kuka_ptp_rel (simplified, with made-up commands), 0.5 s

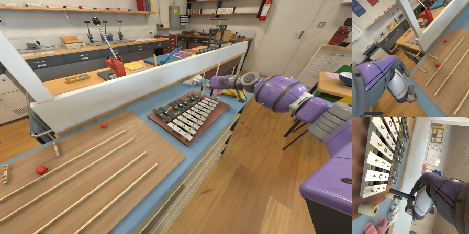R joints 76 71 -45 72 120 -24 -115, 658 -513 128, 80 -40 -45, 48 87 8, 1, tips 18 34 106, 19 56 108, 6 45 63, -10 43 56. L joints 146 97 -83 114 90 -87 16, 400 436 264, 0 0 -100, -100 1 0, 16, tips 17 -25 107, 18 -69 108, 6 -44 74, -10 -41 66. Torso joints 399. Base. Head -26 40. Camera 173 -37 428, 69 -34 -64, -44 -90 0

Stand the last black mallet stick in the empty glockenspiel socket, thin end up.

R: PTP_REL {A1 -3.30, A2 -2.72, A3 8.20, A4 -9.18, A5 6.41, A6 -8.00, A7 -16.07}
R: GRIP(0.5)
